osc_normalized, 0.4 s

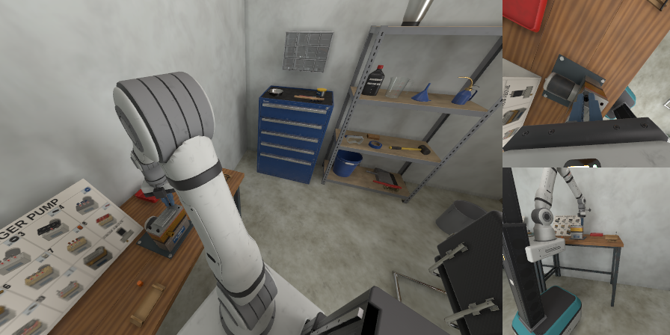R 495 -36 959, 0 0 -100, -59 -81 0, 9. Base. Head -51 40. Camera -22 84 1496, 48 -59 -64, -77 -63 0

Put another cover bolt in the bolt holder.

[-0.001, 0.002, 0.021, 0.000, -0.003, 0.193, 1.00, 0.000, 0.000, 0.000, 0.000, 0.000]
